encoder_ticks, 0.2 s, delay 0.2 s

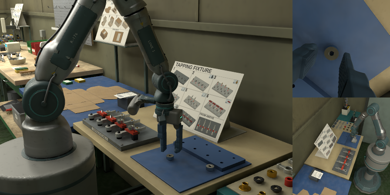R joints 22 26 130 0 23 -46, 402 -151 44, 0 0 -100, -41 91 0, 40. Torso joints 225. Base. Camera -344 -984 560, 60 75 -28, 78 -63 -3
2299,2347,3532,2047,2313,1521,40,225,0,0,2048

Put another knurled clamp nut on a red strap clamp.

2302,2372,3530,2047,2292,1518,40,225,0,0,2048
